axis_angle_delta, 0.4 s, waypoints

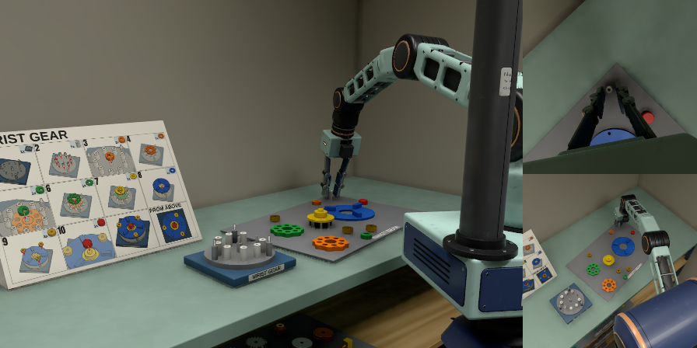R 792 102 38, 30 7 -95, 21 -98 0, 25. Base. Camera -691 492 386, 97 -12 -19, -12 -99 0

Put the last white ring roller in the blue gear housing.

position: -0.1 0.1 0.4; gripper: 1.0
base: 0.0 0.0 0.0
